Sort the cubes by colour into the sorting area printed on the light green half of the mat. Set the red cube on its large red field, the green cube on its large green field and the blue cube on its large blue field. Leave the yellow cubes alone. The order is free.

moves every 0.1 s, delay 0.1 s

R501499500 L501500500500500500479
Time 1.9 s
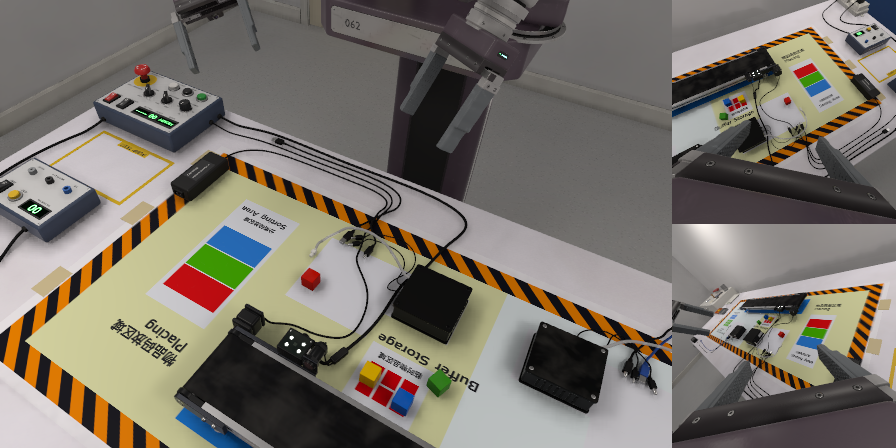C547 R449617455532553421406529481110e457524511 L533613397455585473467512594110e580506453

L502503496
L503507490501499499466
L506515479503498498500
L509524468504497498479
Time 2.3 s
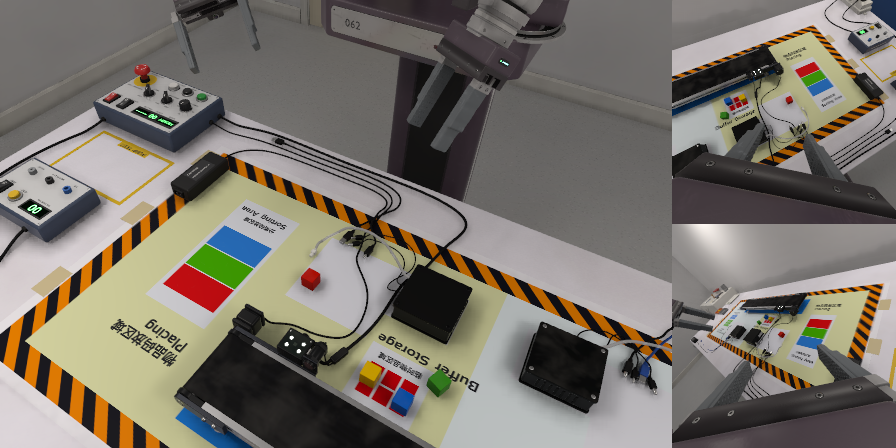C547 R449616455532553421406529481110e457524511 L533615394456586474466511594067e579507450

L511530460504496498500
L511532457504495498500
L511532457504493498500
L511532457503492499500
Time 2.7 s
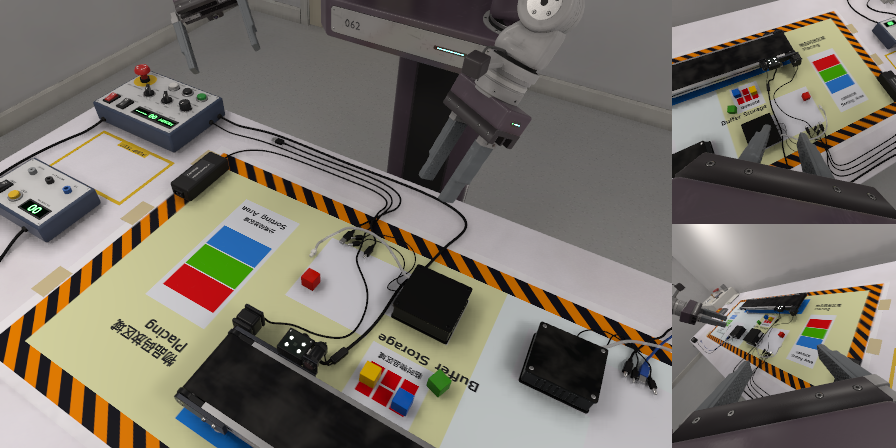C547 R449617454532553422406529481110e457524511 L537629377460589478461505592046e575515431

L511531456501492499500
L510531456500492500500
L510532456500491501500
L509532456500491501500
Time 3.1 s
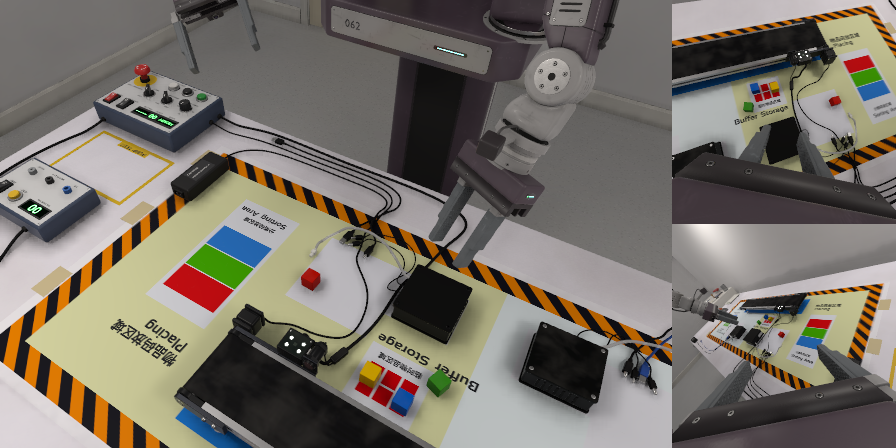C547 R449617455532553422406529481110e457524511 L541643359463590477451502587046e574528414

L508532457499492502500
L506533457498493502500
L504533460498493503500
L502532464498494503500
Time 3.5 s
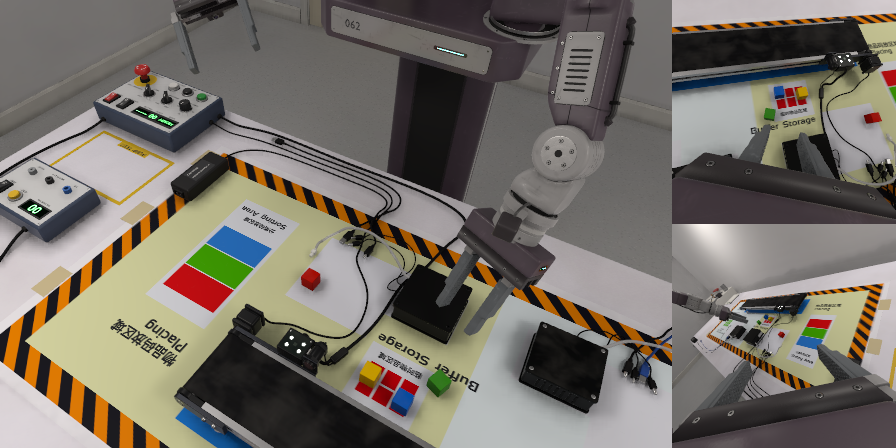C547 R449616455532553422406529481110e457524511 L544658341464590474442500581046e575546401

L500526473498496502500
L498517484498498502500
L497508493
L499502497498499501500
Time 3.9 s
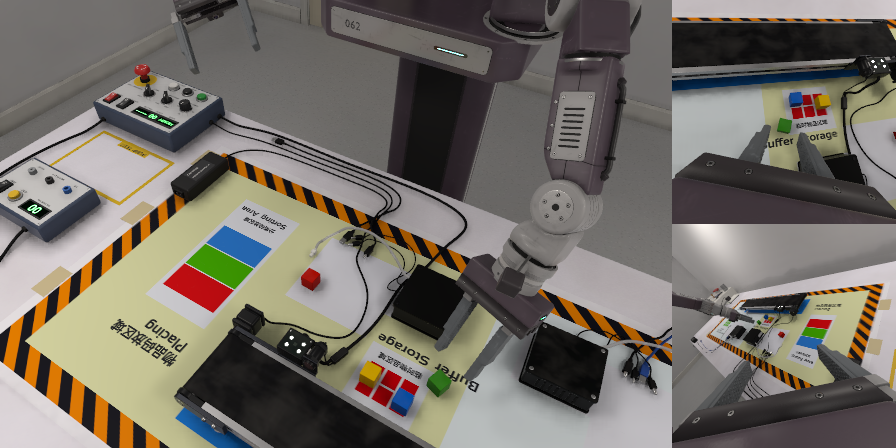C547 R449616454532553422406529481110e457524511 L544668332462588472438499579046e576562396

L500499499
hold
hold
hold
hold
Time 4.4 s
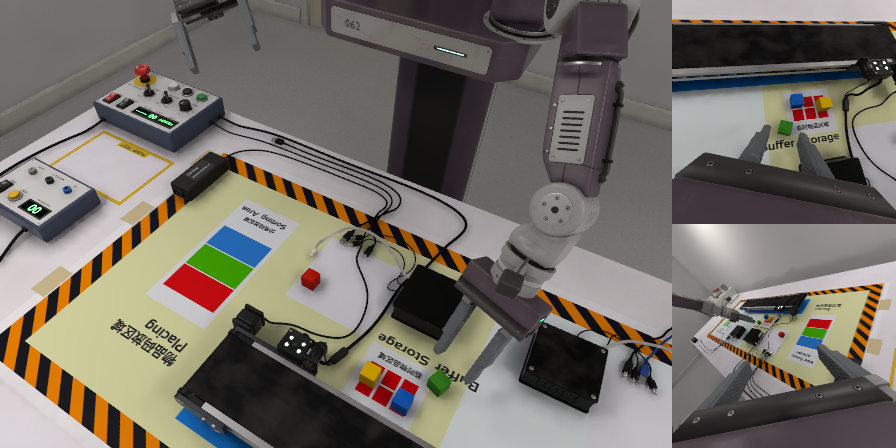C547 R449617454532553422406529481110e457524511 L543668331462588470438500578046e575563396

hold
L501498501
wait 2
L500501500
L496507499500500499500
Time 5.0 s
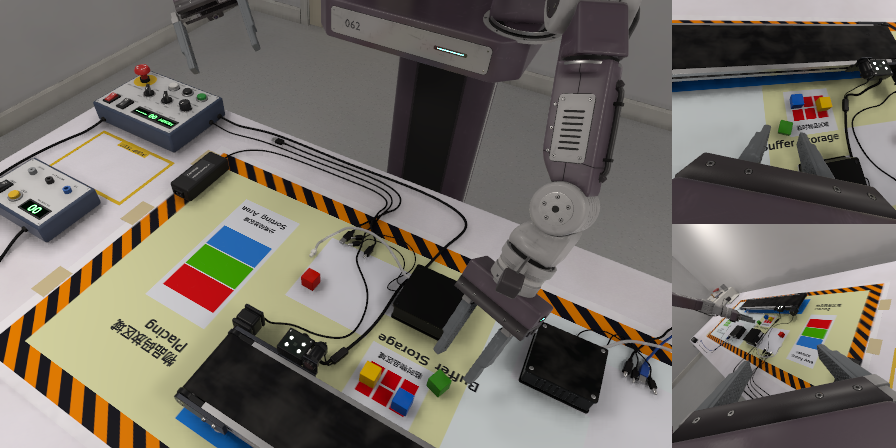C547 R449616455532553422406529481110e457524511 L543668331462588470438500578046e575563396

L493515497
L491519495
L491520494
L493515496
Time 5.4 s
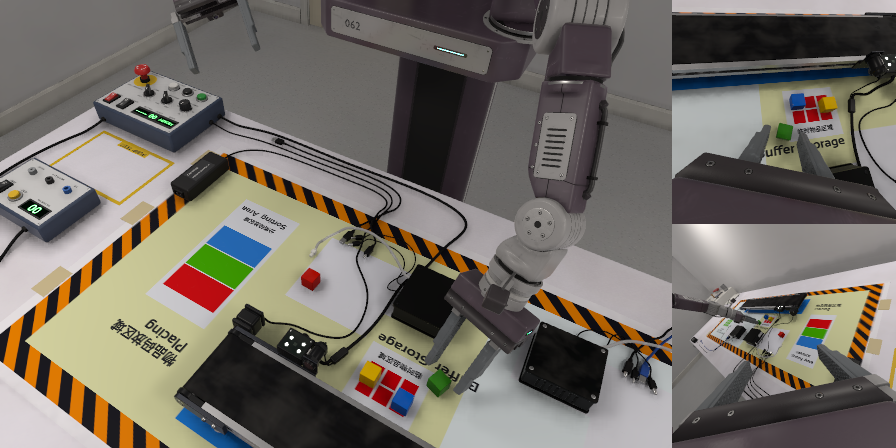C547 R449617454532553422406529481110e457524511 L540675329463588470438500578046e574570395

L496509497
hold
hold
hold
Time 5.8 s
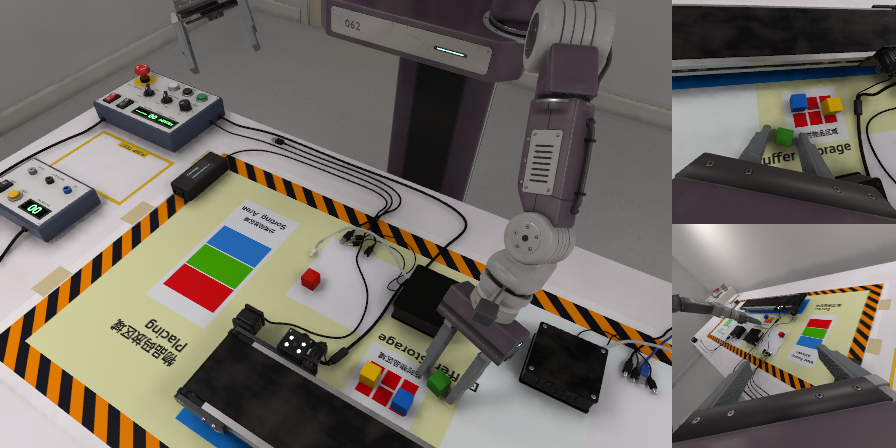C547 R449616455532553422406529481110e457524511 L538679328463588470438500578046e572576395

L500499501500500500460
L500499501500500500460
L500499501500501500460
L501499500500500500469
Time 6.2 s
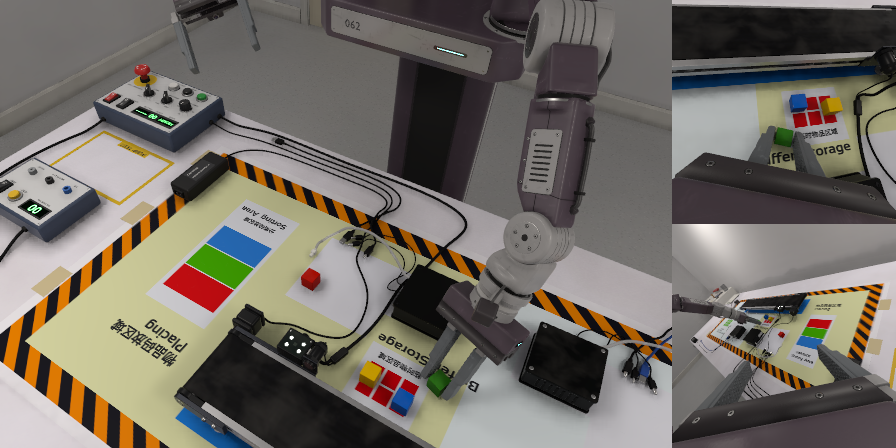C547 R449617454532553422406529481110e457524511 L538679328463588470438500578025e572576395

L501498500
L501491501
L500483501
L500480501
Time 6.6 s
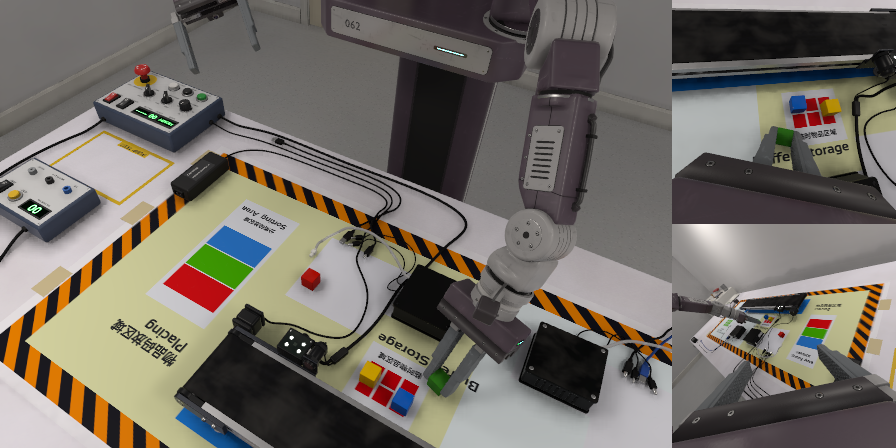C547 R449617454532553422406529481110e457524511 L538676328463588470438500578024e572575395

L500481501
L501487501
hold
hold
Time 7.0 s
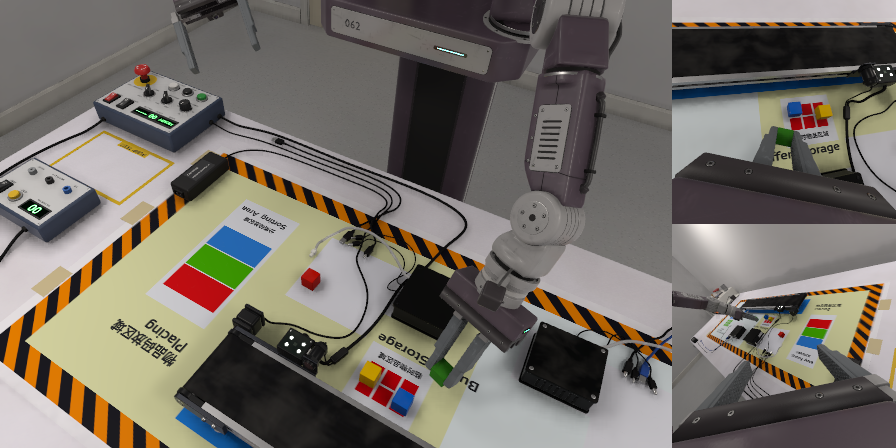C547 R449616455532553422406529481110e457524511 L538670328463588470438500578024e572568396

hold
hold
L496497504500501500500
L489494508
L475492516501502498500
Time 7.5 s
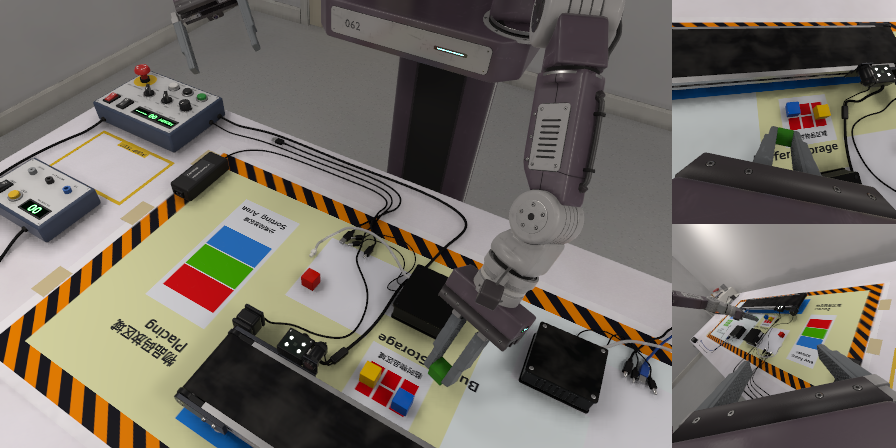C547 R450616454532553422406529481110e457524511 L537670329463588471438500579024e572568396

L462493525501504497500
L455494529501505497500
L454496530501506498500
L453497530501507498500
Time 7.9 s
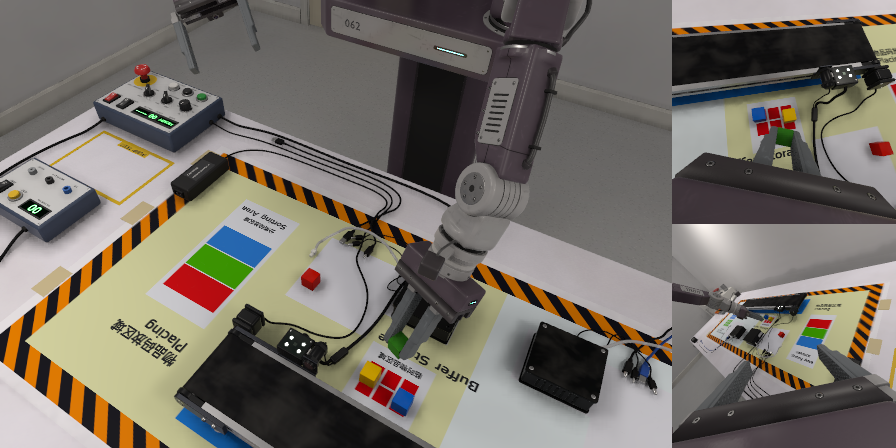C547 R449617455532553422406529481110e457524511 L521667339465590473443502582024e562562399

L453497530500507499500
L453497530500507500500
L453498530500507500500
L453499530500508501500
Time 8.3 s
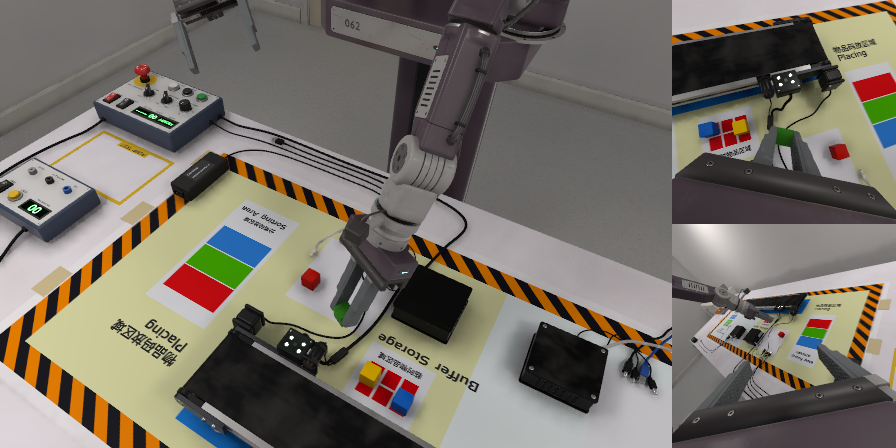C547 R449617455532553422406529481110e457524511 L501666352464591477451503587024e550560405

L453500530499508501500
L453500529499508502500
L453501529500508502500
L452503530501508503500
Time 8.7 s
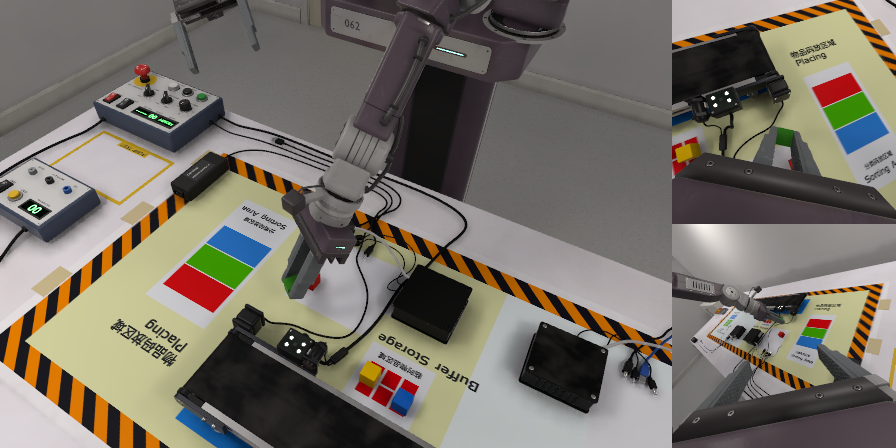C547 R449617455532553422406529481110e457524511 L480667365461590480462504592024e539562412

L452504529500508503500
L454508528500507504500
L458511527501506504500
L468515520501505504500
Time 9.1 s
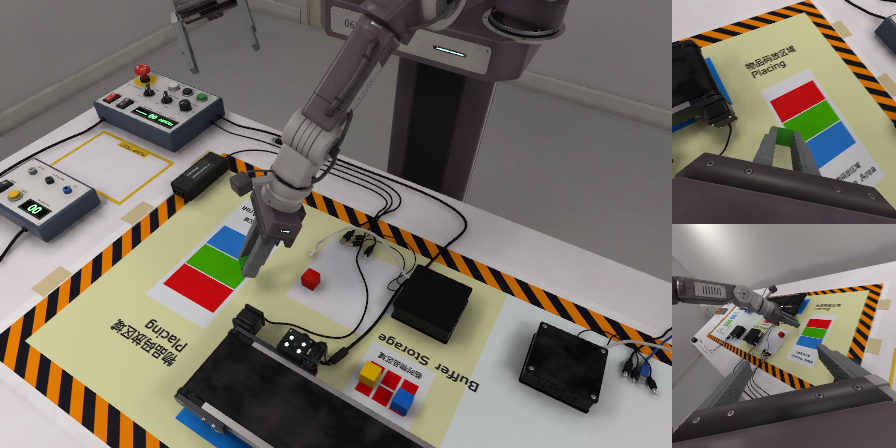C547 R449617455532553422406529481110e457524511 L460670377457589486472502596024e531570419

L481517512501504503500
L492516505
L499513501
L501508500
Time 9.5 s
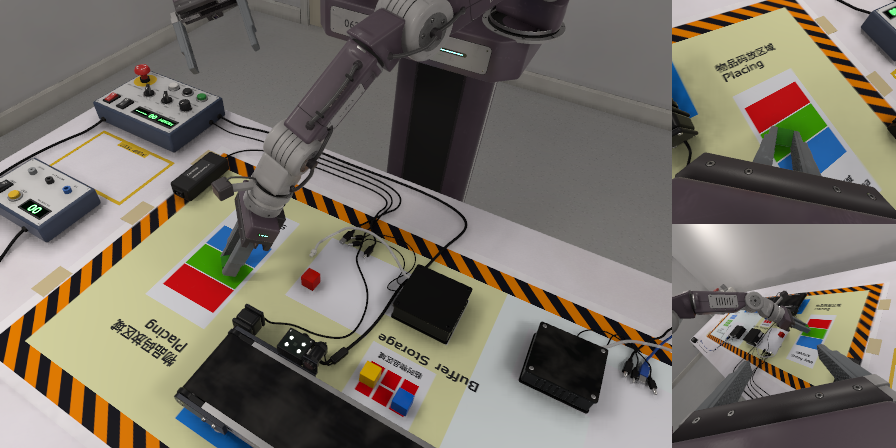C547 R449617455532553422406529481110e457524511 L453677382454588489476500597024e528583423

L501503499499500501522
hold
L502500500500500500500
hold
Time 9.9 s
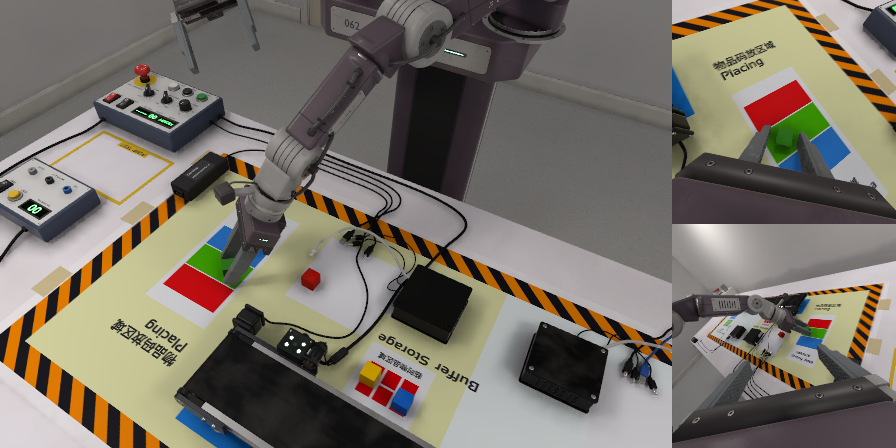C547 R449617455532553422406529481110e457524511 L452679382453587488476500597046e528586423

hold
hold
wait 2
L502498501
hold
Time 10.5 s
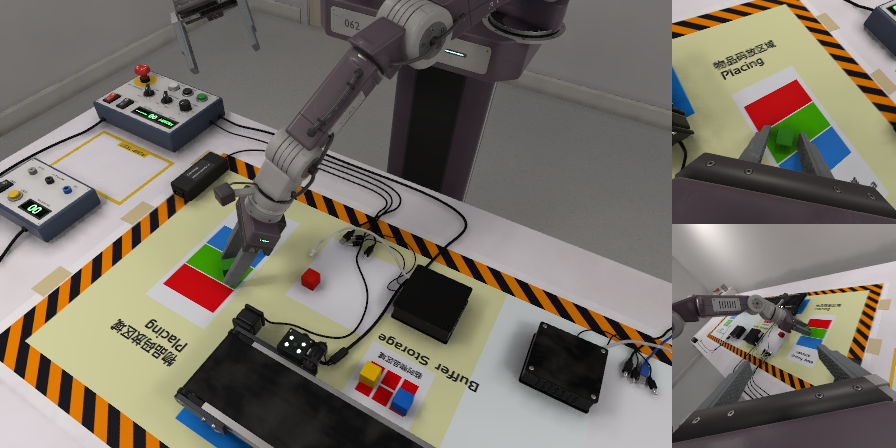C547 R449617455532553422406529481110e457524511 L453679382453588488476500597046e529587423

hold
hold
L504491501
L508483500499499499500
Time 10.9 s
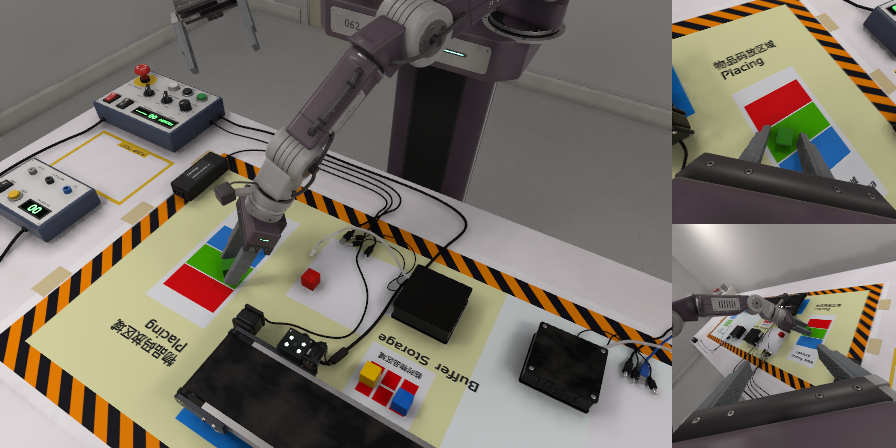C547 R449617455532553422406529481110e457524511 L453679382453588489476500597046e528586423

L517479493499496498500
L527481486499493497500
L538485476499491497500
L545489470500489497500
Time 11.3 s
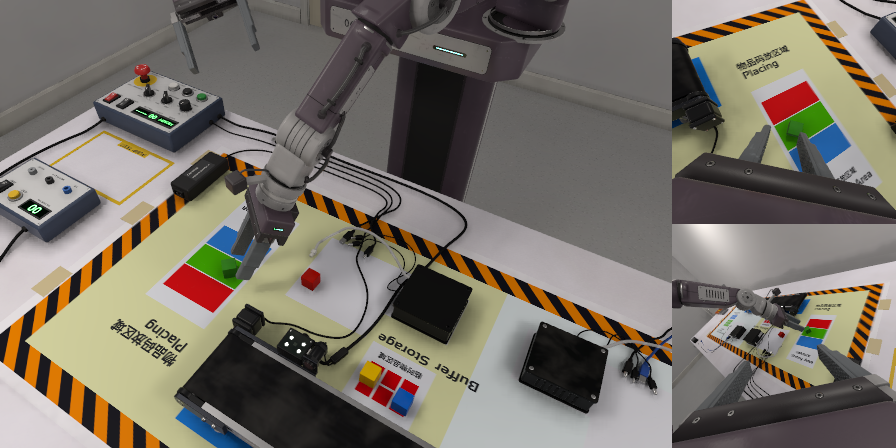C547 R449617455532553421406529481110e457524511 L461671378456589484469502595046e529573421

L548493467500486498500
L548495466500485498500
L548495466500484499500
L549496465499484499500
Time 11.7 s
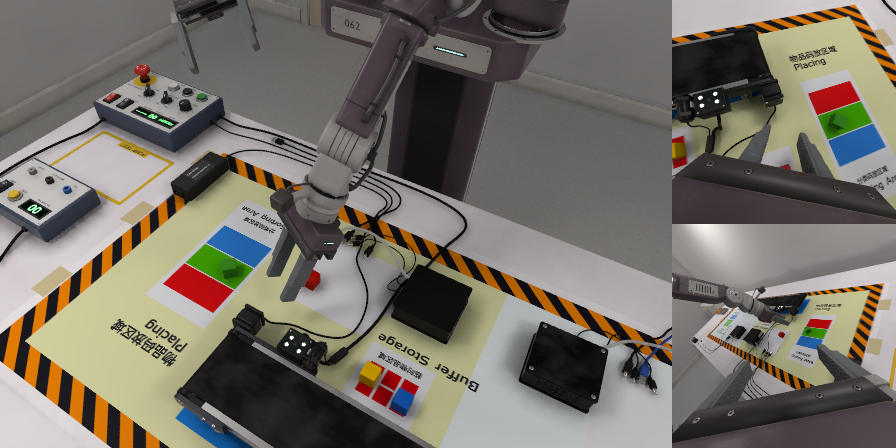C547 R449617455532553422406529481110e457524511 L480668363463590476451503587046e536564415

L549497465499484500500
L549497465500484501500
L548497465500484501500
L548498466500485501500
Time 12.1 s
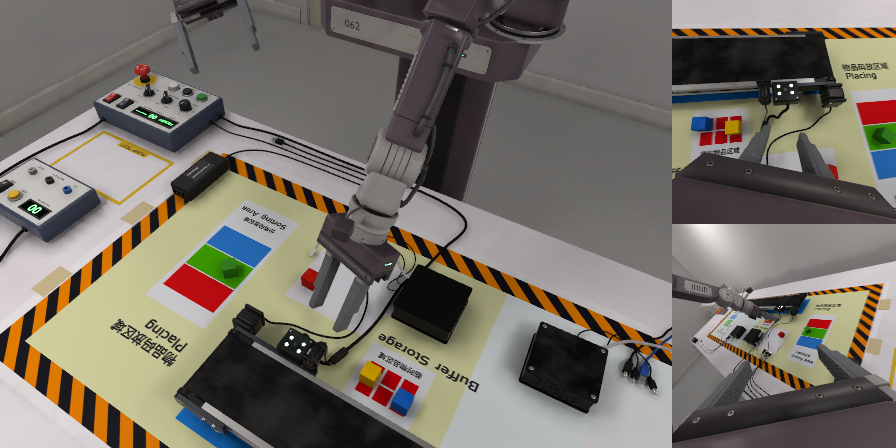C547 R449617455532553422406529481110e457524511 L500667348468589468432502573046e545561408

L548499466500486501500
L547500466500487501500
L543502467500490501500
L538503471500492501500
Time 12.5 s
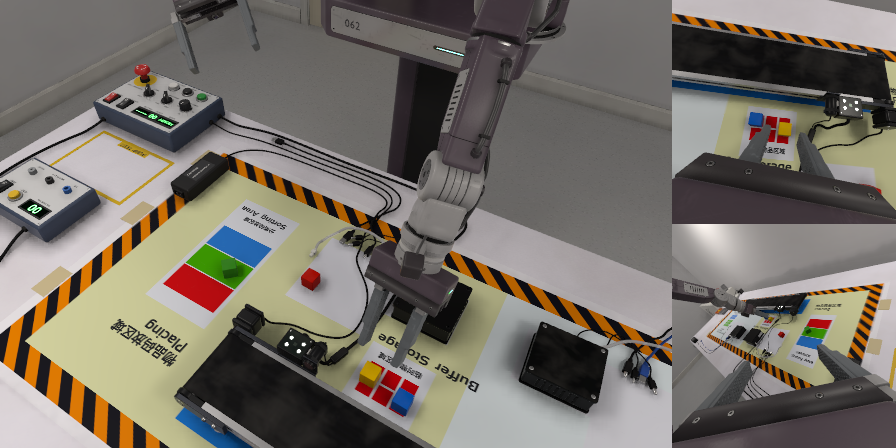C547 R449617455532553422406529481110e457524511 L519667333473589463419500559046e555562402

L525503480499495501500
L512502489
L504501496499499500500
L502500500
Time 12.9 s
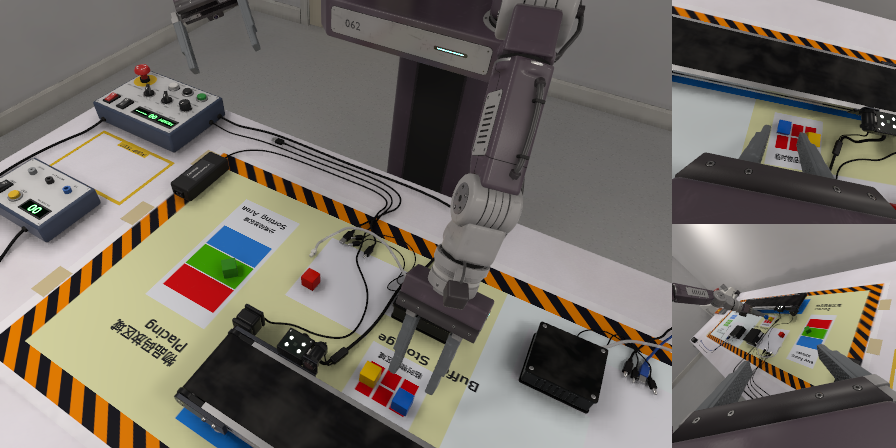C547 R449616454532553422406529481110e457524511 L528668325474588461416500554046e562567399

hold
hold
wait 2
L500499501
L499499501
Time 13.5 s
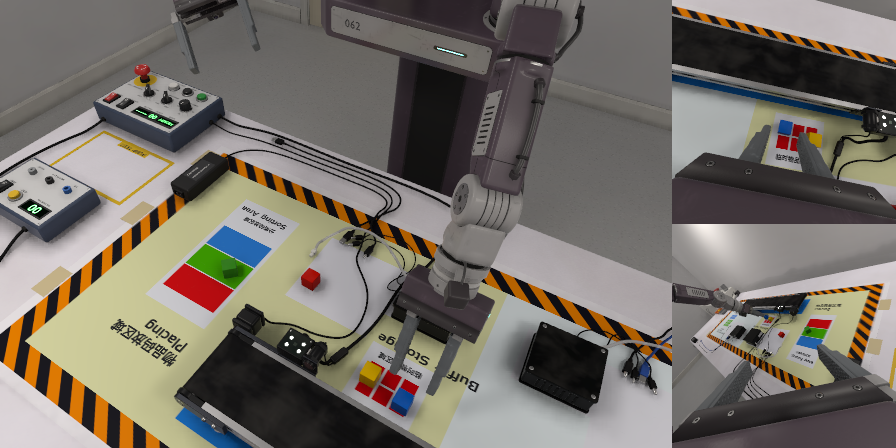C547 R449617455532553422406529481110e457524511 L528668325475588460416500554046e562567399

hold
hold
hold
L499508497
L496516493500500499500
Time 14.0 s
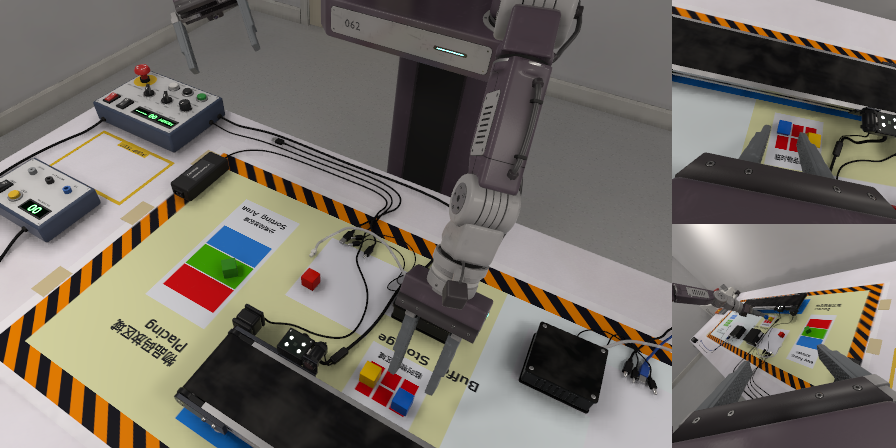C547 R449617455532553422406529481110e457524511 L527668325475588460416500554046e561567399

L495521491
L495520491
L496515494
L498508497500500501500
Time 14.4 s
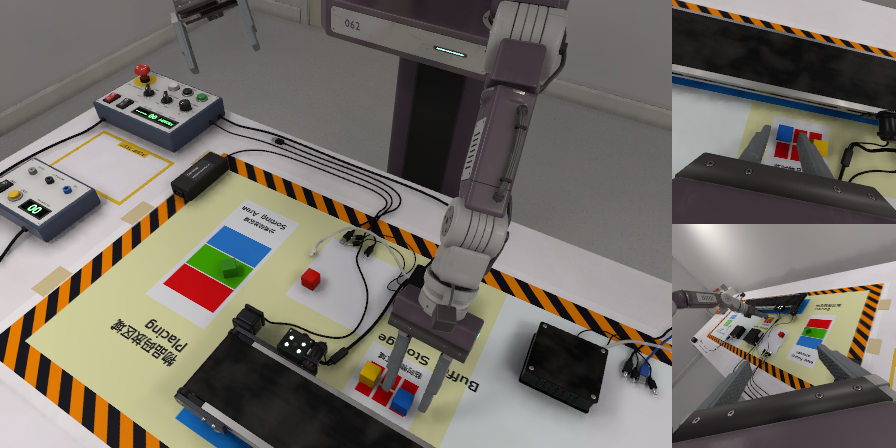C547 R449617454532553422406529481110e457524511 L525676322476589461416501554046e560581398

hold
hold
hold
L500499500499500500460
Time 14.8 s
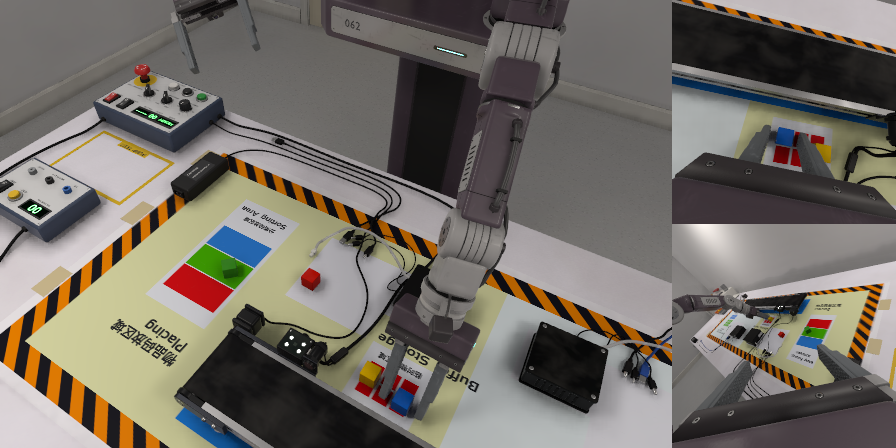C547 R449616455532553422406529481110e457524511 L525679321475589461416500554046e561586399

L500499500500500500460
L501499501500500500460
L501500501500500500490
L501498501500500500490
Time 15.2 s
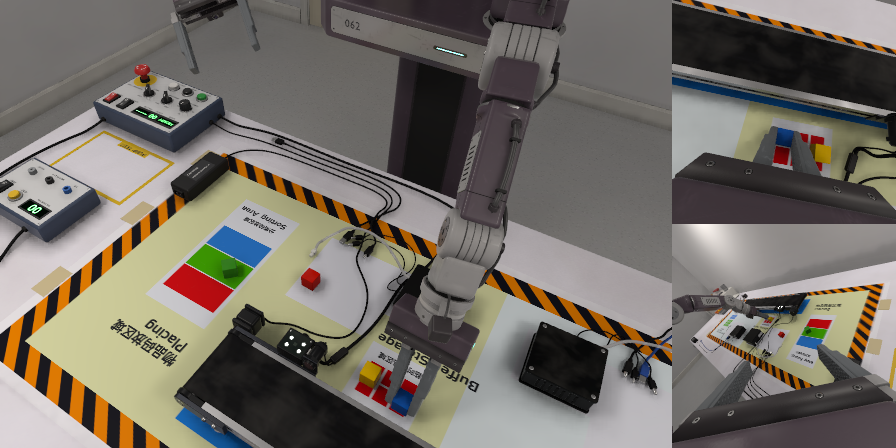C547 R449617455532553422406529481110e457524511 L525679321475589461416500554024e561586399

L501491501500500500490
L501483500
L501479501
L501480501
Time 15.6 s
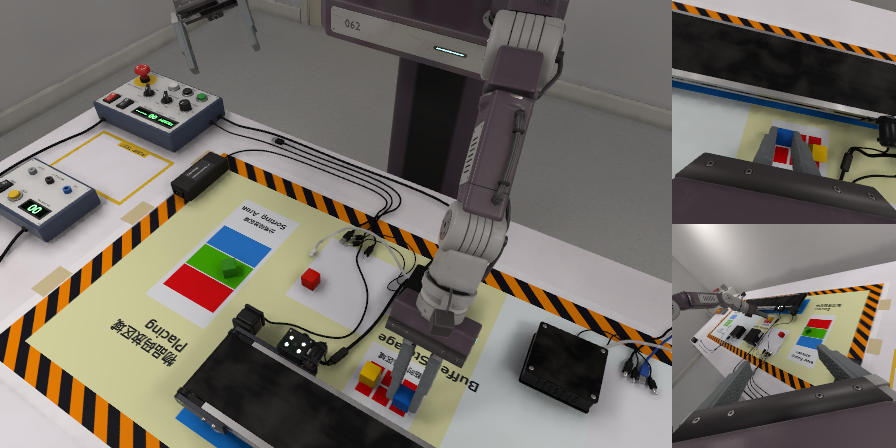C547 R449617454532553422406529481110e457524511 L525674320475588461416500554024e560582399

L501487501
hold
hold
hold
L496497505
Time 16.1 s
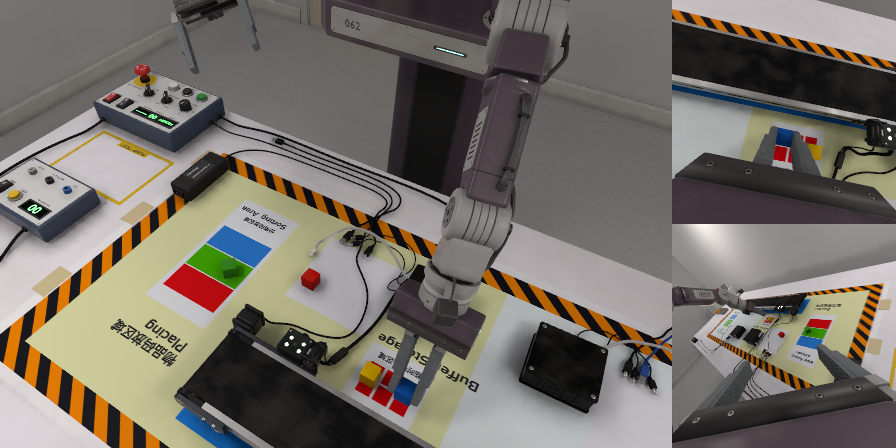C547 R449617455532553422406529481110e457524511 L525670321475589461416500554024e560576398

L490494512500502500500
L479492524500504500500
L469492534500507500500
L464494541500509499500
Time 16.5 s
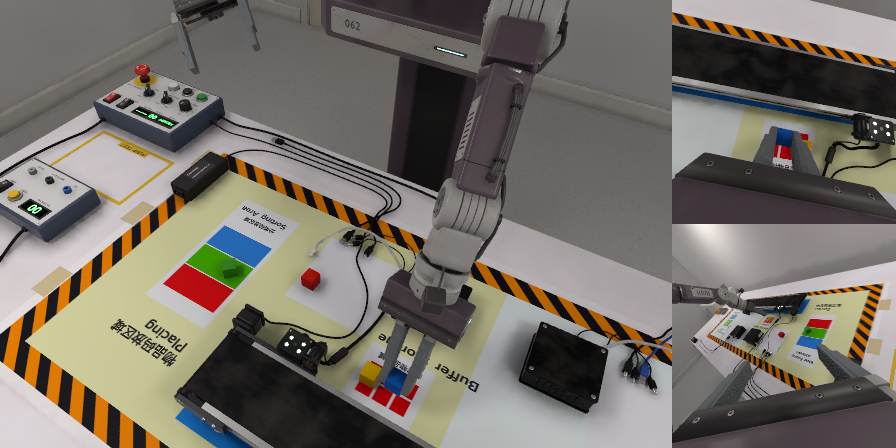C547 R449616454532553422406529481110e457524511 L520669326474588461417500556024e558571400

L462496543500510499500
L461497543501512499500
L461497543501513499500
L461498543501514499500
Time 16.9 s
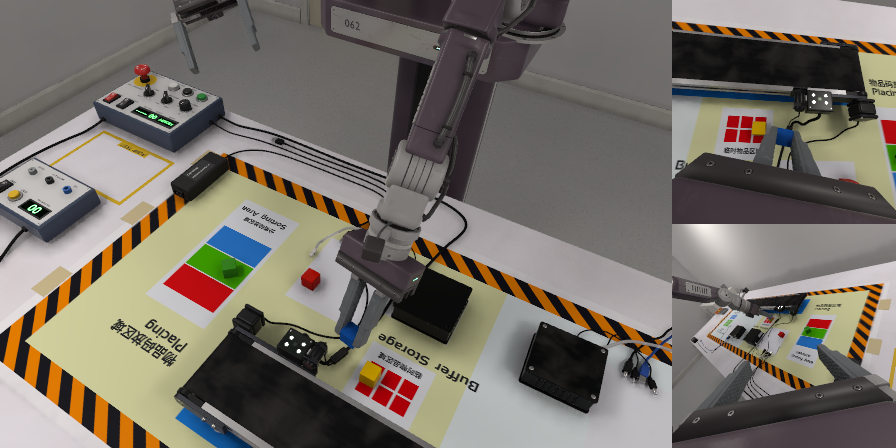C547 R449617455532553422406529481110e457524511 L504667343470589465426502567024e548562406

L461499543501514499500
L461499543501514500500
L461499542501514500500
L461500542501515500500
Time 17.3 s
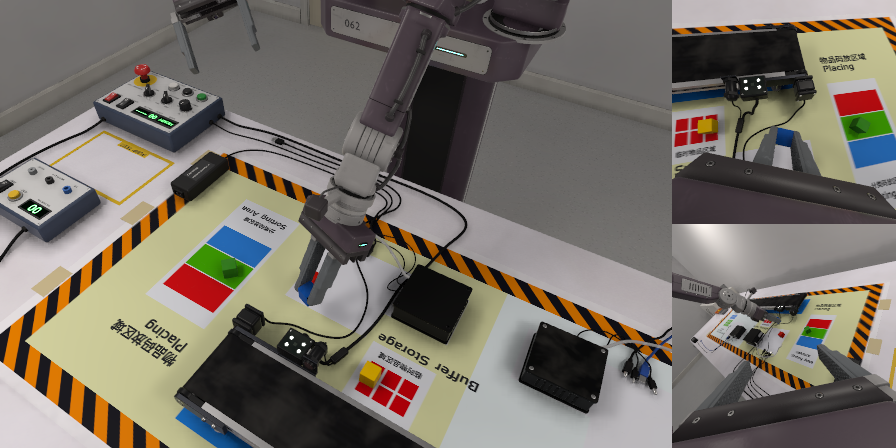C547 R449617455532553422406529481110e457524511 L487666362466590472441503581024e539558414

L460502543501515501500
L460503543501514502500
L461504542501513502500
L462508541501512503500
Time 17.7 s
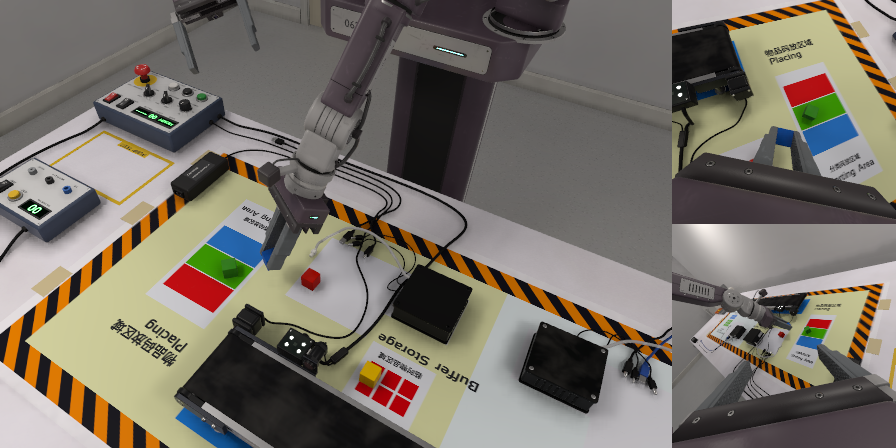C547 R449617455532553422406529481110e457524511 L470667380460590480459502591024e531560421

L464511538501510503500
L473515529501507503500
L483517518501505502500
L492516508501503501500
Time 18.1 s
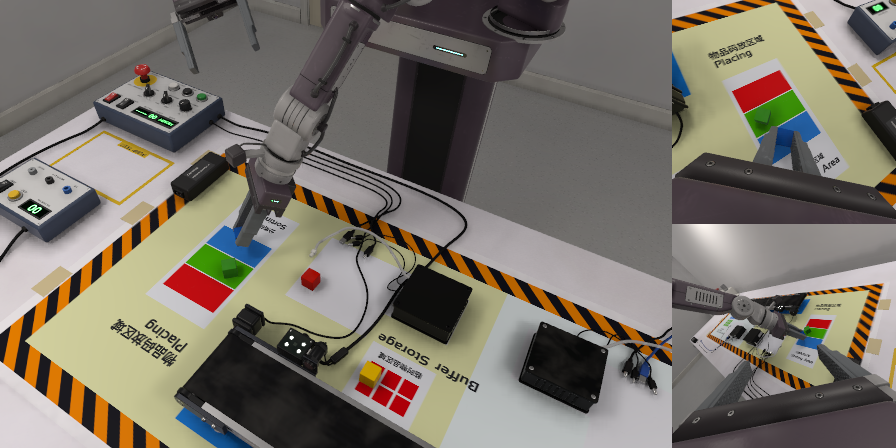C547 R449617455532553422406529481110e457524511 L456672396456589487473501596024e525567428

L498513502
L501508500
L501504500499500501522
L501501500
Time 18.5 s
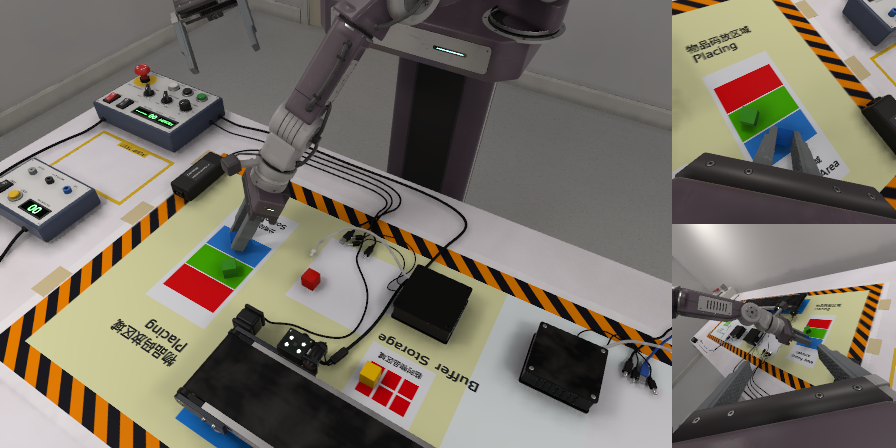C547 R449617455532553422406529481110e457524511 L454678398455589489476499597024e524573429

hold
hold
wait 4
L502499500
hold
